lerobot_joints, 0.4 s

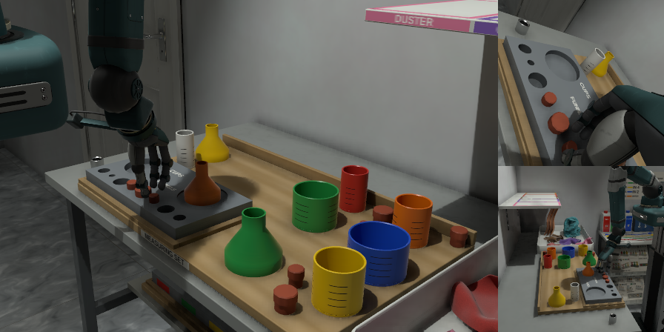R joints -31 59 131 -47 0, 392 216 81, -1 0 -100, 86 51 -1, 26, tips 15 26 124, 21 67 125, 4 67 125. Torso joints 842. Base. Camera -62 -587 477, 61 71 -37, 76 -65 1
{"j1.pos": -30.8, "j2.pos": 59.4, "j3.pos": 131.0, "j4.pos": -46.8, "j5.pos": 0.5, "grip.pos": 27, "thumb_x.pos": 15.5, "thumb_y.pos": 26.3, "thumb_z.pos": 124.4, "index_x.pos": 21.2, "index_y.pos": 66.8, "index_z.pos": 125.3, "middle_x.pos": 4.1, "middle_y.pos": 67.1, "middle_z.pos": 125.4, "t1.pos": 841.5, "forward.pos": 0.0, "left.pos": 0.0, "turn_left.pos": 0.0}

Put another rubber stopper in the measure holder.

{"j1.pos": -30.7, "j2.pos": 57.3, "j3.pos": 132.1, "j4.pos": -45.8, "j5.pos": 0.4, "grip.pos": 27, "thumb_x.pos": 15.5, "thumb_y.pos": 26.5, "thumb_z.pos": 124.4, "index_x.pos": 21.1, "index_y.pos": 66.5, "index_z.pos": 125.2, "middle_x.pos": 4.1, "middle_y.pos": 67.0, "middle_z.pos": 125.5, "t1.pos": 841.5, "forward.pos": 0.2, "left.pos": 0.0, "turn_left.pos": 0.0}
